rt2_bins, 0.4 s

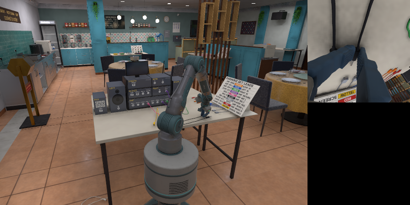R 446 -440 815, 45 -17 -88, 88 24 41, 10. Base. Camera -931 313 1511, 91 -20 -36, -22 -98 -1

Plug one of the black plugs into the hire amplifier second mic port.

0 132 130 154 126 129 130 255 128 128 128
